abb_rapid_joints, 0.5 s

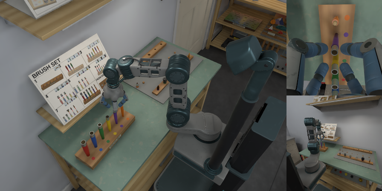R joints -31 5 -1 107 0 70 -111, 502 231 209, 6 3 -100, -74 68 -2, 40, tips 0 -29 157, 29 0 157, 0 29 157, -29 0 157. Torso joints 593. Base. Camera -86 751 1184, 39 -52 -76, -80 -60 0
MoveAbsJ [-30.6,4.7,-0.9,107.5,-0.2,69.8,-111.4], vmax, fine, tool0;
g_MoveTo 39.6;
Set_thumb [0.0,-29.3,157.2];
Set_index [29.0,0.0,157.1];
Set_middle [0.0,29.3,157.2];
Set_ring [-29.3,0.0,157.1];
Set_torso [593.1];
Set_base [0.0,0.0,0.0];

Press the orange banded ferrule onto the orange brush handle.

MoveAbsJ [-25.7,6.2,-9.2,115.5,-0.8,71.8,-115.0], vmax, fine, tool0;
g_MoveTo 39.9;
Set_thumb [0.0,-29.7,156.5];
Set_index [29.7,0.0,156.9];
Set_middle [0.0,29.2,157.3];
Set_ring [-29.9,0.0,157.1];
